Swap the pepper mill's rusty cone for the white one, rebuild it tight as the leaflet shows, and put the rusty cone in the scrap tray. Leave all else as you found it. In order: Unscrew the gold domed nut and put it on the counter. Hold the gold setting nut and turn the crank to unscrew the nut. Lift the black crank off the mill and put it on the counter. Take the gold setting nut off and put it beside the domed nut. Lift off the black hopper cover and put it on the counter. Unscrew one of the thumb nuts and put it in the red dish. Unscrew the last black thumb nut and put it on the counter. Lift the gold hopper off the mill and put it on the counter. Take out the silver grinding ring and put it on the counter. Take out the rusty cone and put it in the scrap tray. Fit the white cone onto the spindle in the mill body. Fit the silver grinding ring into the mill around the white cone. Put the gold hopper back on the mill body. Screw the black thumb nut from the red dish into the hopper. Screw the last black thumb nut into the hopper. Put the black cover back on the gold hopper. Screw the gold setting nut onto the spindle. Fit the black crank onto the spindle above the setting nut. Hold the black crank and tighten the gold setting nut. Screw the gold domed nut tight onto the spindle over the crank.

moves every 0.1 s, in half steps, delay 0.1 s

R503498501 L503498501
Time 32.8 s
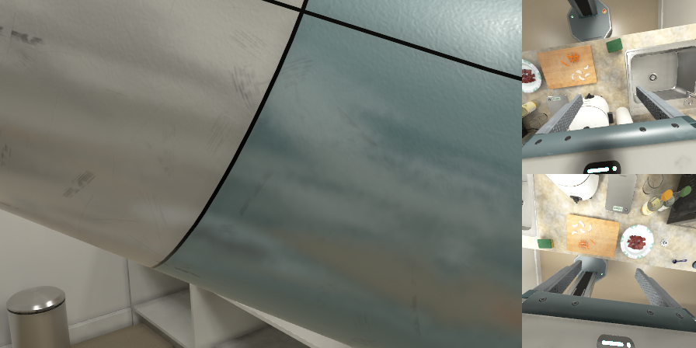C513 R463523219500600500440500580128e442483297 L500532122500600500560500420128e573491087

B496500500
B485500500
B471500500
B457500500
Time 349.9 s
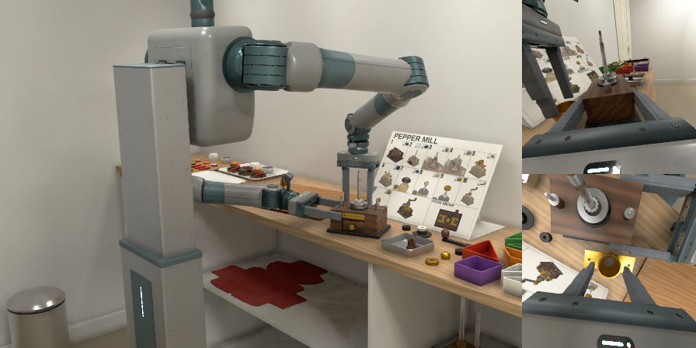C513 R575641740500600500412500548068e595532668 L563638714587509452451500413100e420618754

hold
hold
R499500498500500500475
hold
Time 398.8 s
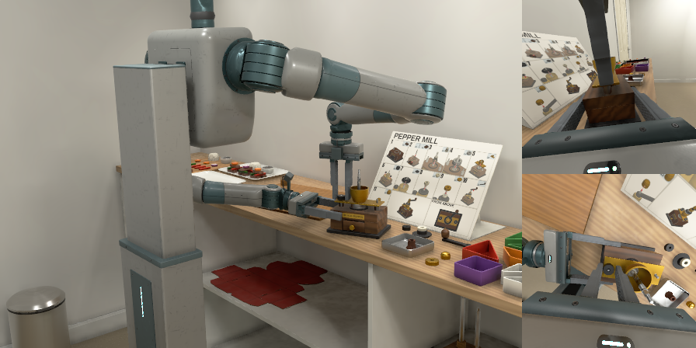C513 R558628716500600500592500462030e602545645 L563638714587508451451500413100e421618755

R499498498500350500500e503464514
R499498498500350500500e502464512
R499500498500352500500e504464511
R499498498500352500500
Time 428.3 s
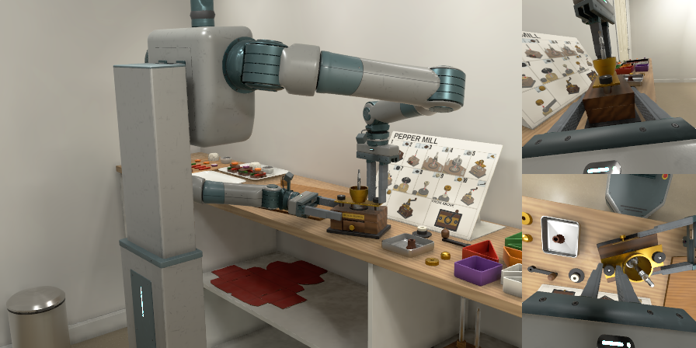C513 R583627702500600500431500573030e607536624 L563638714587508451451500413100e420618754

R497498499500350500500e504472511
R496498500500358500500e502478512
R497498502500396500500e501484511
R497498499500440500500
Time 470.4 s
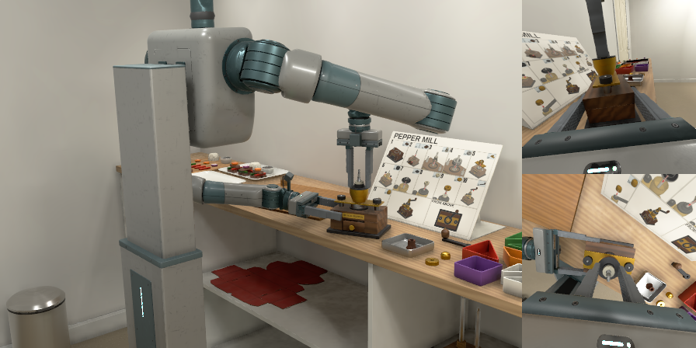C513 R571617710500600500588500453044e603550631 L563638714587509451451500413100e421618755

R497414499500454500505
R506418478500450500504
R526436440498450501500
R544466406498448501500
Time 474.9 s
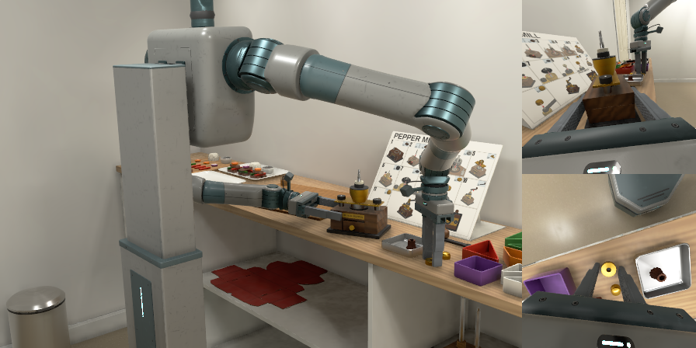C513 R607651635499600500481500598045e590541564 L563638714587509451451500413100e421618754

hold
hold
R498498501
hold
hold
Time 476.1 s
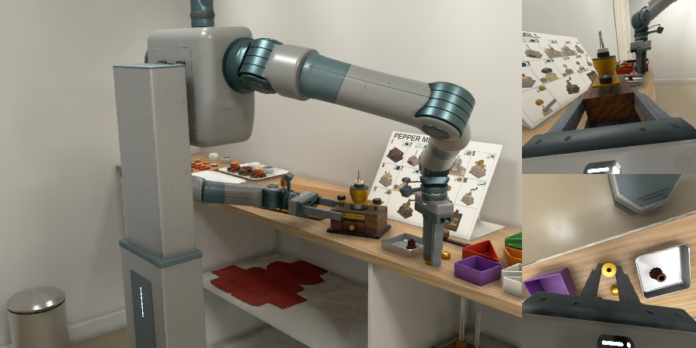C513 R607651636500600501481499598033e590541564 L563638714587509451451500413100e421618754

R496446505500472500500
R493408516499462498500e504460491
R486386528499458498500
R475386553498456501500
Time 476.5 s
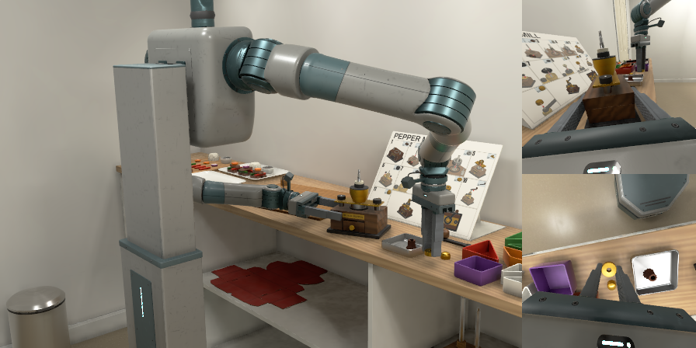C513 R607643637500600501467500595033e590538563 L563638714587509451451500413100e420618754

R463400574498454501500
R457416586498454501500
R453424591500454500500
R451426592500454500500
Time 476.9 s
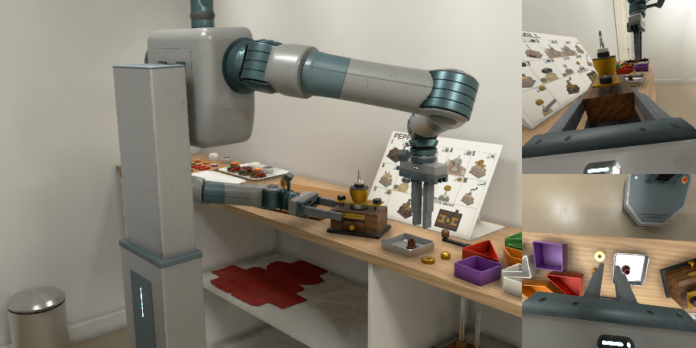C513 R603629646500600500448500585025e593534566 L563638714587508451451500413100e421618754

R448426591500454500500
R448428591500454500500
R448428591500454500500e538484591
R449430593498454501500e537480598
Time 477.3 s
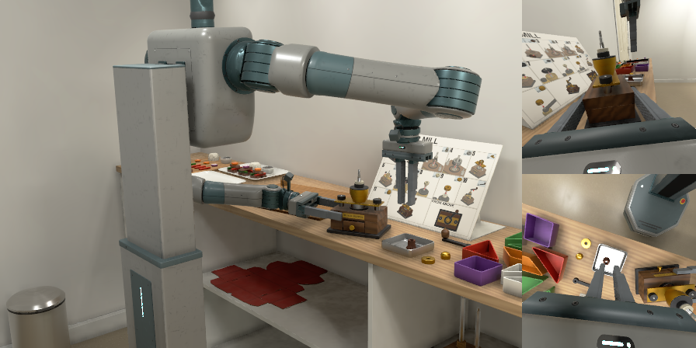C513 R594616662501600500426500567020e599533577 L563638714587508451451500413100e421618754

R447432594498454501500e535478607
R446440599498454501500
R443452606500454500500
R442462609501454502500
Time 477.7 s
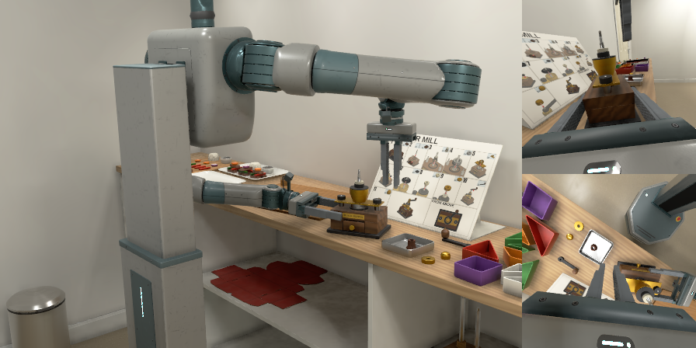C513 R588607675500600500413500550020e604530593 L563638714587509451451500413100e421618754

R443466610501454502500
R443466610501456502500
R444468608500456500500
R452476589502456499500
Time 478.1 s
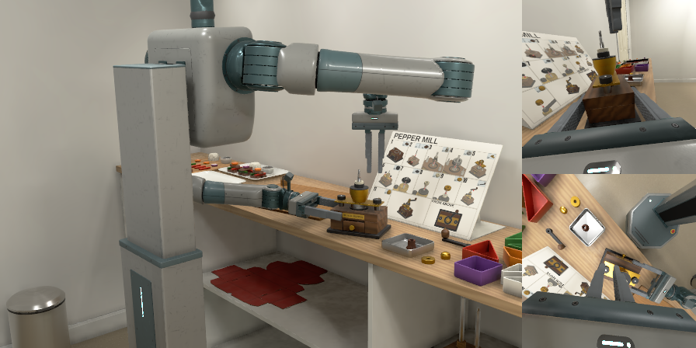C513 R579601695500600500403500524020e608529613 L563638714587509451451500413100e421618755

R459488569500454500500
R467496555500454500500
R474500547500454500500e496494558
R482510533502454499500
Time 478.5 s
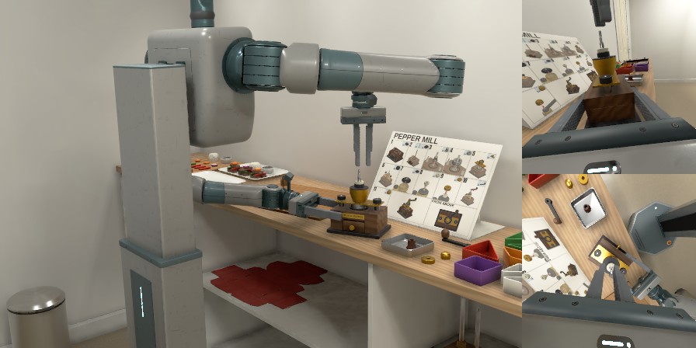C513 R572599706500600499400500499020e607529628 L563638714587509451451500413100e421618755

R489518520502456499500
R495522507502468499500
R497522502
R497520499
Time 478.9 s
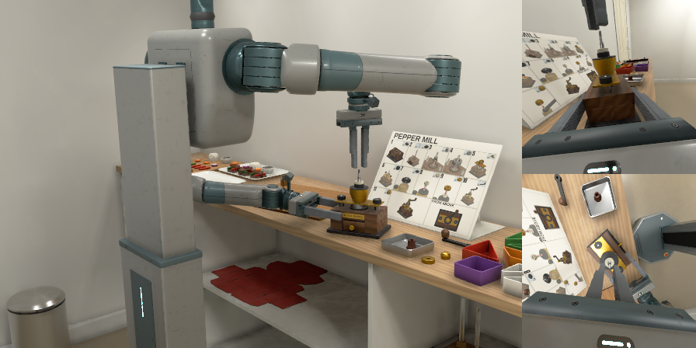C513 R571601710500600500402500479020e607529633 L563638714587509451451500413100e421618755

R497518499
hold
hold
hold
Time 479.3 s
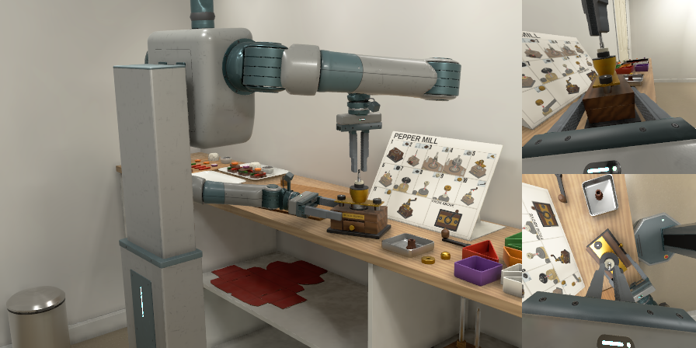C513 R571605710500600500403500476020e607531633 L563638714587509451451500413100e421618755

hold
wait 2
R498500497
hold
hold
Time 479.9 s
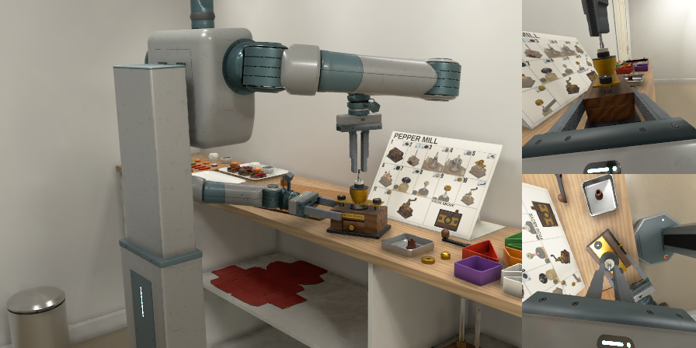C513 R571605710500600500403500476020e607531633 L563638714587509451451500413100e421618755

hold
hold
R499482498500514500512
R503466494500528500525
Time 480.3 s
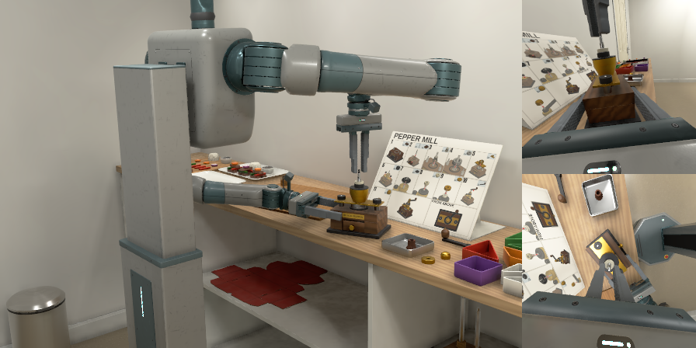C513 R571605709500600500403500476020e607531633 L563638714587509451451500413100e421618755

R518462462500540500500
R536472425500544500500
R548496397500546500500
R553518390500548500500
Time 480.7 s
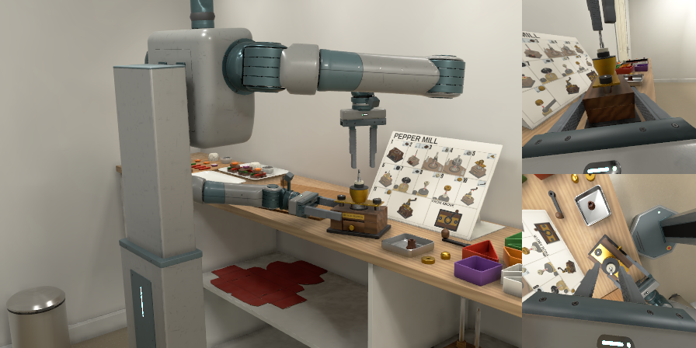C513 R574600703500600500400500496045e608529628 L563638714587509451451500413100e421618755

R549536392500548500500
R548544395498548501500
R548548397498546501500e483514381
R549548396500546500500e478510384
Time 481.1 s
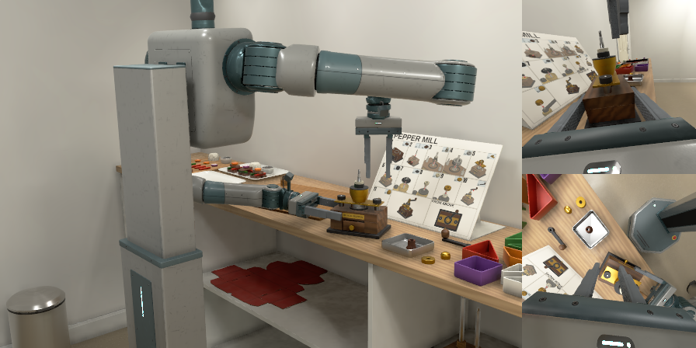C513 R582606686500600500402500522045e607531608 L563638714587509451451500413100e421618755

R548548395500546500500
R546548394500546500500
R546550398500546500500
R544554404499546498500
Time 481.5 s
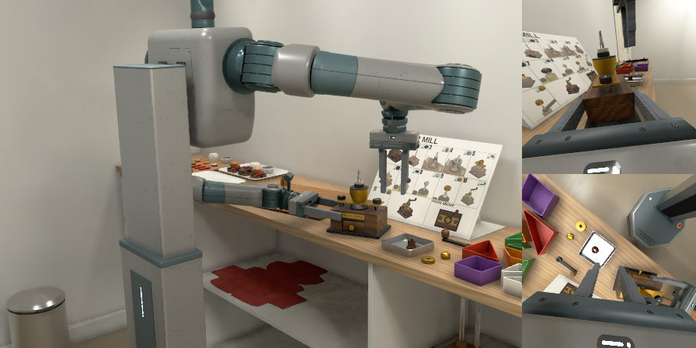C513 R590613670499600501411499546045e603532589 L563638714587509451451500413100e421618755

R545558408499548498500
R541560410499548498500
R542558412500548500500
R541558410500546500500
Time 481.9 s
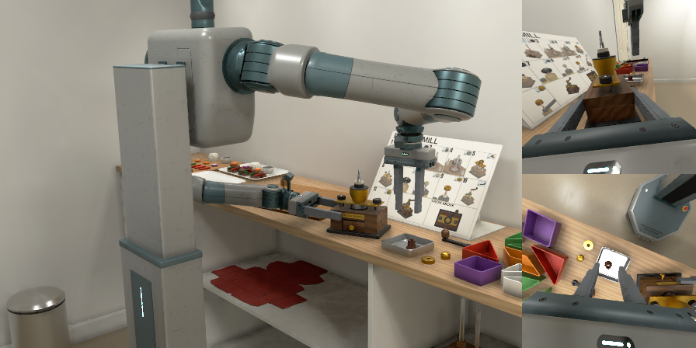C513 R597623655500600500426500567045e597534574 L563638714587509451451500413100e421618755

R543556409500546500500
R540556413499546498500
R528556436499546498500
R514556464499546498500
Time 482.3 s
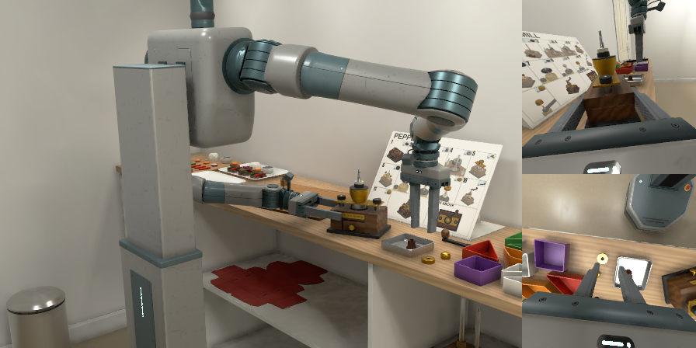C513 R603632641499600500445499584045e591535564 L563638714587509451451500413100e421618755

R504556486499546498500e502516508
R499554498500544500500
R498538501500534500500
hold
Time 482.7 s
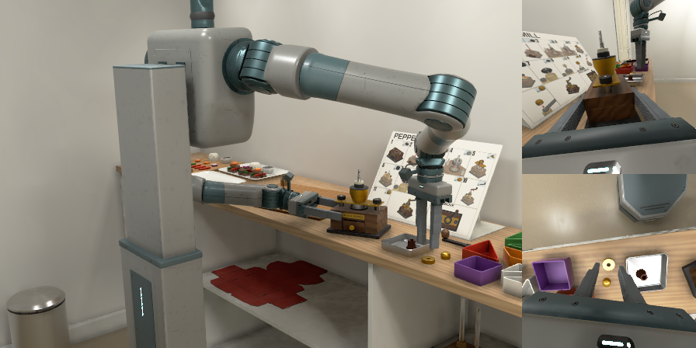C513 R605641638500600500467500594045e590537563 L563638714587509451451500413100e421618755

R497506499
R497500499
hold
hold
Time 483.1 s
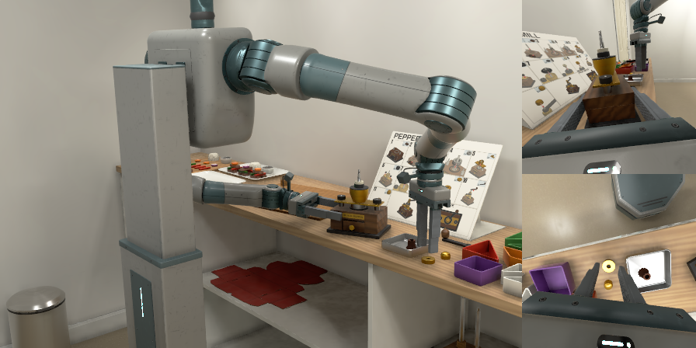C513 R605643638500600500473500596045e591538563 L563638714587509451451500413100e421618755

R500510500
R501522502
R501532502
R501534502
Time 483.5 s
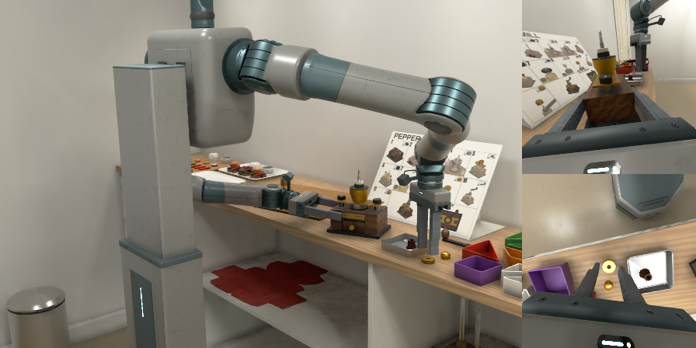C513 R605644638500600500473500596045e591538564 L563638714587509451451500413100e421618755

R501530502
R499522503
R499514503
R498512501
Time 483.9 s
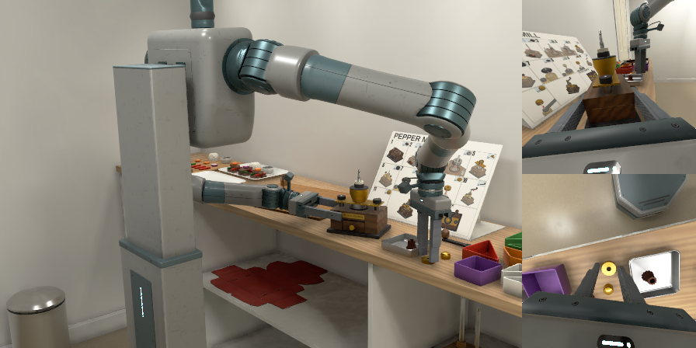C513 R605650639499600500473500596045e591541566 L563638714587509451451500413100e421618755

R497512499
R497512499
hold
hold
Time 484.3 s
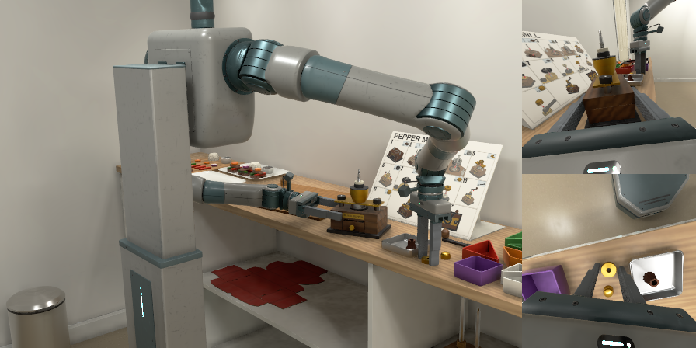C513 R605652638500600500473500596045e591542566 L563638714587509451451500413100e421618755

hold
R497500499500500500473
hold
hold
hold
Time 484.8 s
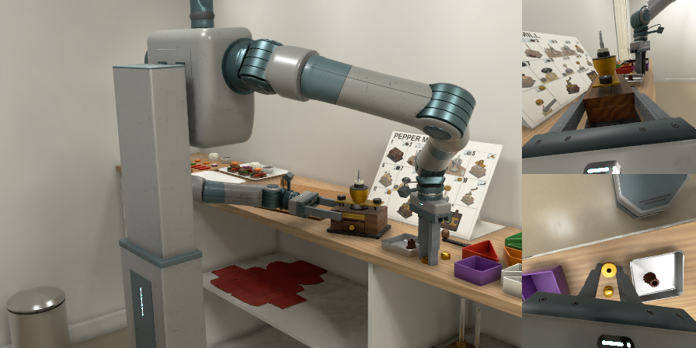C513 R605652638500600500473500596035e591542566 L563638714587509451451500413099e421618755

hold
hold
R498492501
R498484501
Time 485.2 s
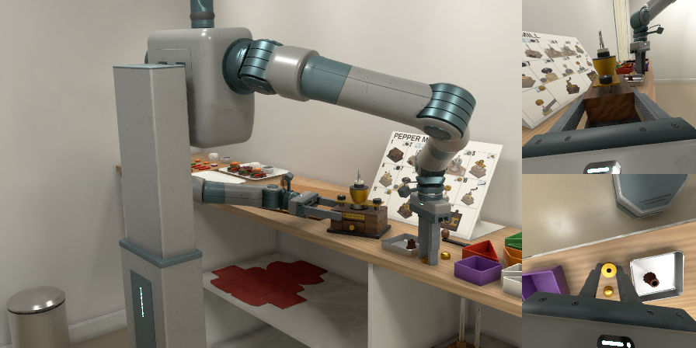C513 R605652638500600500473500596035e591542566 L563638714587508451451500413100e421618755

R497474499
R497470499
R497476499
R498484501
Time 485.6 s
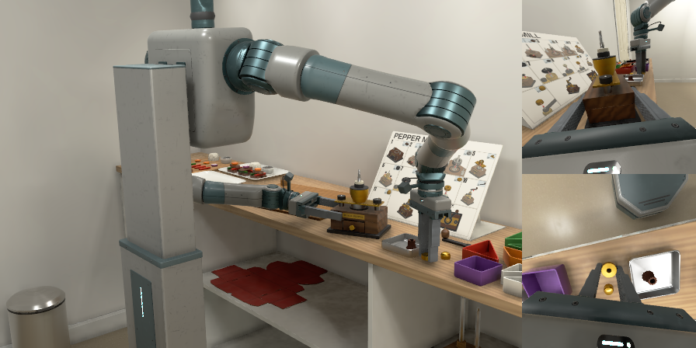C513 R605649638500600500473500596035e591541565 L563638714587509451451500413100e421618755

hold
hold
hold
hold
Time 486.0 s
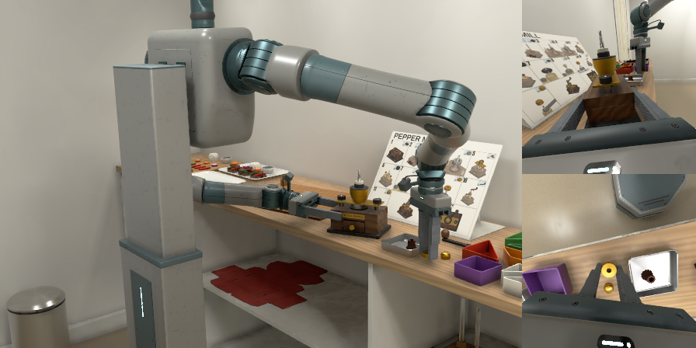C513 R605648638499600500473500596035e591540565 L563638714587508451451500413100e421618755

hold
hold
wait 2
R493474508500488500500
R490452515500474500500
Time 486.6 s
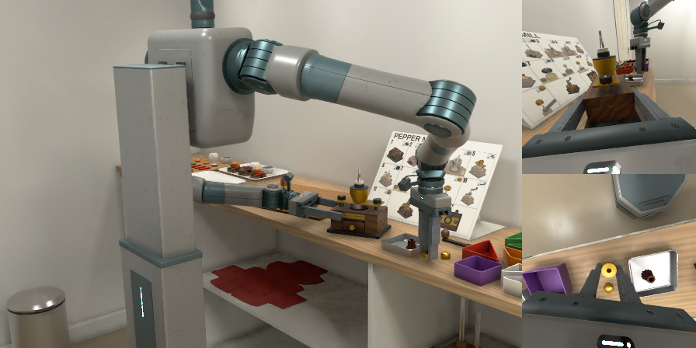C513 R605648638499600500473500596035e591540565 L563638714587508451451500413100e421618755

R487432521499464498500
R485428527500462500500
R476426543500460500500
R466426563500460500500
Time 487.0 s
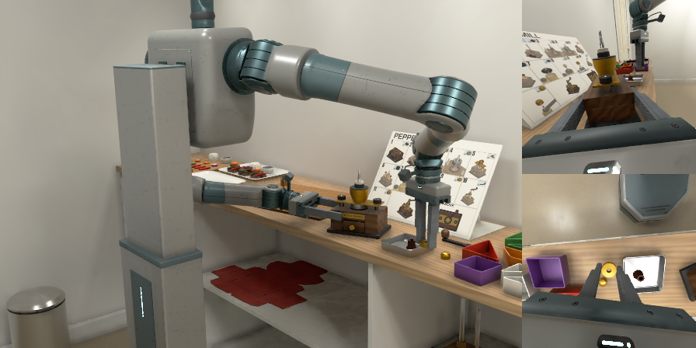C513 R604641640500600500460500592035e591538565 L563638714587508451451500413100e421618755

R458424581500460500500e532488556
R453424588500460500500
R452422589500460500500
R452422589500460500500
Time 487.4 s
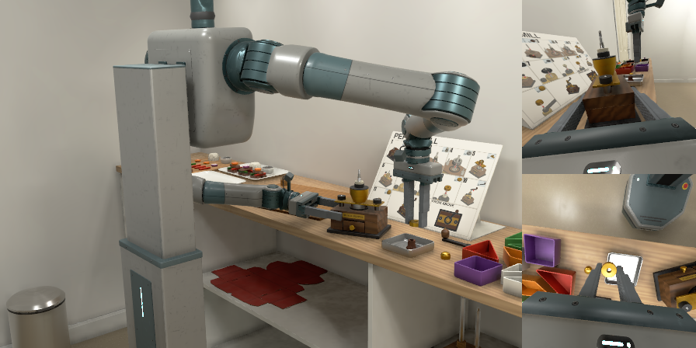C513 R599628652500600500440500580035e595536571 L563638714587508451451500413100e421618755

R450422590500460500500
R449422589500460500500
R449422589500460500500
R452424589500460500500
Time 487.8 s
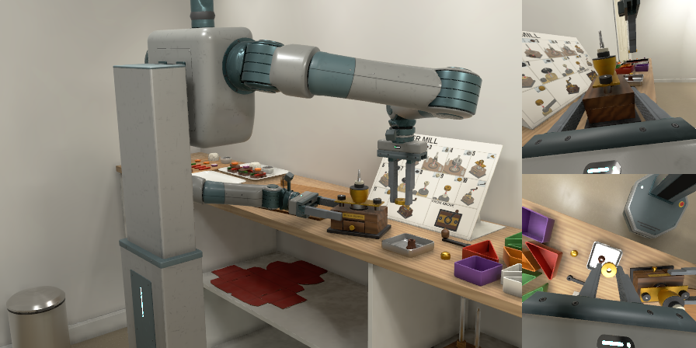C513 R592617666500600500424500565035e601534583 L563638714587509451451500413100e421618755

R452438587498460501500e528478602
R453452584498460501500e523482602
R457464582500460500500e518484598
R458468576500460500500
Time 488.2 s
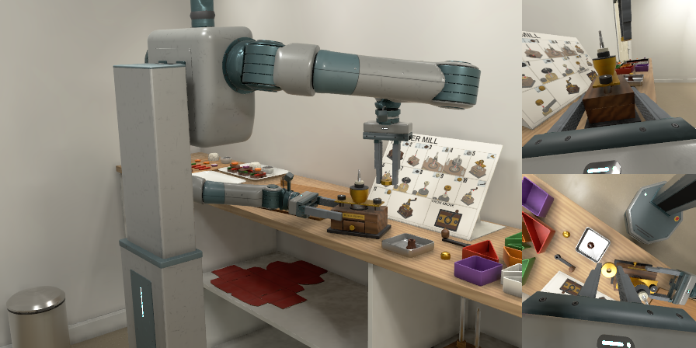C513 R586607678500600500413500549035e605531598 L563638714587508451451500413100e421618754

R461470577502460499500
R461470577500460500500
R460472580500460500500
R459472578500460500500
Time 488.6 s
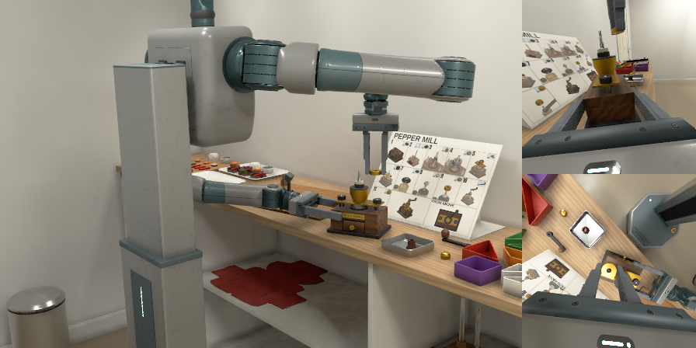C513 R579602692500600500403500526035e607529613 L563638714587509451451500413100e421618754

R463480569502460499500
R468488557503460501500
R472496548503460501500
R475500542500460500500
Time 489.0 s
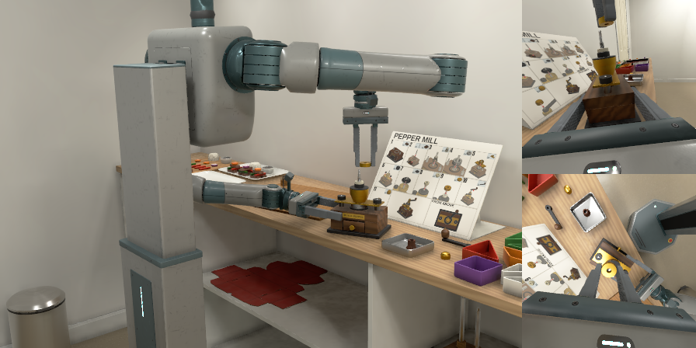C513 R574599702500600500400500507035e608528626 L563638714587509451451500413100e421617754

R482510529500460500500
R488518516500462500500
R494520506500472500500
R497518499
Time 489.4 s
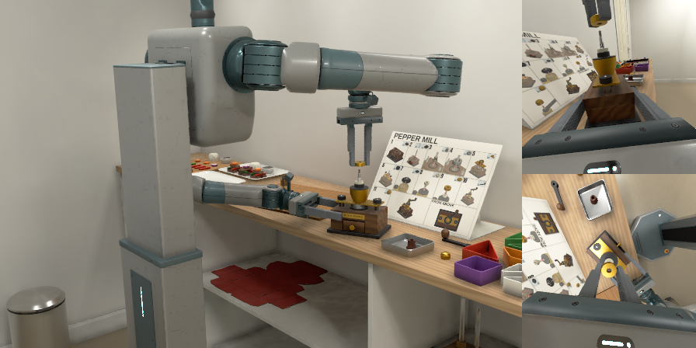C513 R571600709500600500402500483035e607529632 L563638714587509451451500413100e421618754

R497516499
R497514499
R497514499
R497512499
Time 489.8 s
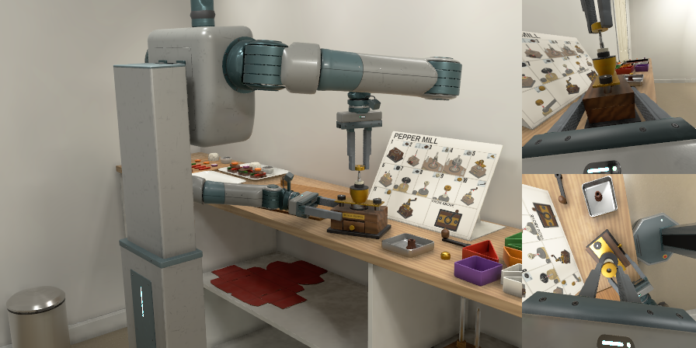C513 R571603709500600500403500476035e607530633 L563638714587508451451500413100e421618754

R497508499
hold
hold
hold
